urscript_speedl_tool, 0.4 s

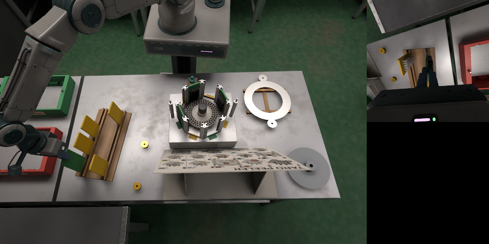R -424 710 213, 15 99 -3, -98 15 15, 5. Base. Camera 848, -2 90 43, 100 3 0

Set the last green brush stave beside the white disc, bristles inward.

speedl(in_tool([-0.023, -0.094, -0.185, 0.00, 0.00, 0.13]), a=5)
rq_move(255)
set_base([0.000, 0.000, 0.000])
